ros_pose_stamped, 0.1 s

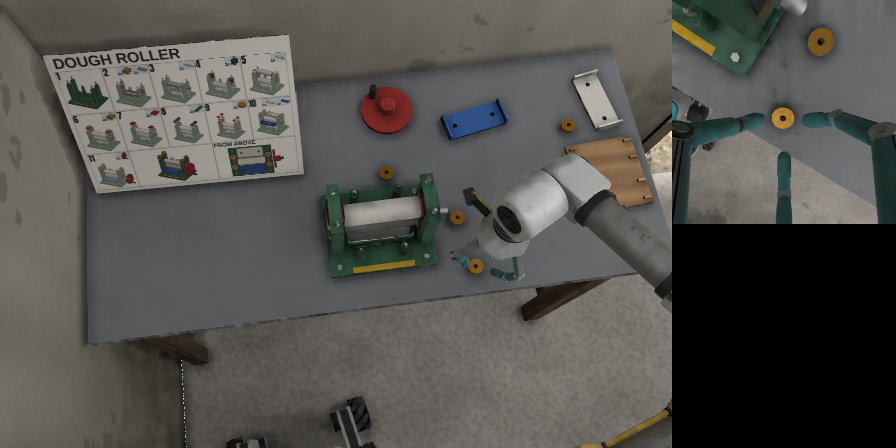R 387 -457 64, 0 0 -100, -11 -99 0, 44, tips 0 -29 200, 24 14 199, -25 15 200. Base. Camera 182 -110 1179, 30 -9 -95, -30 -95 0
pose: {position: {x: 0.3871, y: -0.4566, z: 0.0644}, orientation: {x: -0.999, y: 0.054, z: -0.001, w: 0.000}}
gripper: {position: 0.0440}
thumb: {thumb_x: 0.0000, thumb_y: -0.0285, thumb_z: 0.1997}
index: {index_x: 0.0241, index_y: 0.0140, index_z: 0.1992}
middle: {middle_x: -0.0249, middle_y: 0.0146, middle_z: 0.1996}
base: {forward: 0.0000, left: 0.0000, turn_left: 0.000}

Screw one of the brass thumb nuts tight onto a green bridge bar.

pose: {position: {x: 0.3863, y: -0.4576, z: 0.0564}, orientation: {x: -0.999, y: 0.054, z: -0.003, w: 0.000}}
gripper: {position: 0.0437}
thumb: {thumb_x: 0.0000, thumb_y: -0.0286, thumb_z: 0.1997}
index: {index_x: 0.0238, index_y: 0.0137, index_z: 0.1993}
middle: {middle_x: -0.0250, middle_y: 0.0146, middle_z: 0.1995}
base: {forward: 0.0002, left: 0.0000, turn_left: 0.000}
